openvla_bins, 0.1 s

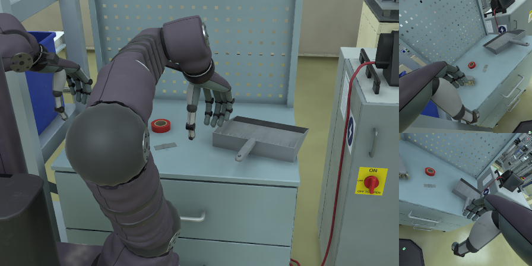R 3 -14 1041, -5 91 42, 46 -36 82, 71, tips 15 0 140, 21 85 141, 4 86 141, -12 86 136, -27 88 121. L -308 -65 1151, 16 86 48, -43 50 -75, 71, tips 15 1 139, 21 -85 141, 4 -86 141, -12 -86 136, -27 -89 120. Camera 708, -2 -87 -49

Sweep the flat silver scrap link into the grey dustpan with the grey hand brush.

136 126 140 125 146 138 134 128 128 128 128 131 128 128 131 128 128 131 128 128 130 128 137 134 131 132 149 130 153 128 129 128 128 128 128 128 127 127 128 130 128 128 129 128
